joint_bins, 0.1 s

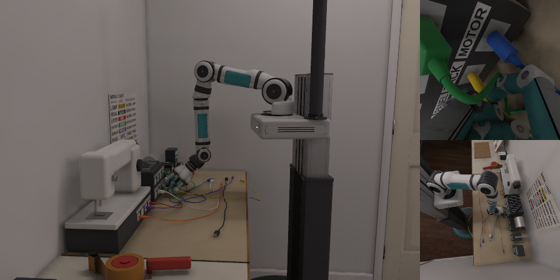R joints 25 69 113 -33 -49 -146, 575 -126 33, 72 11 -68, -64 49 -59, 24, tips 0 25 112, 7 -2 131, -15 -18 78, -7 10 135, -27 -9 147. Torso joints 814. Base. Camera 384 1657 561, -1 -99 -15, -100 1 0

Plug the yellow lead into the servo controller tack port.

128 128 128 128 128 128 43 128 128 128 128 128 128 128 128 128 128 128 128 128 128 128 128 128 128 128
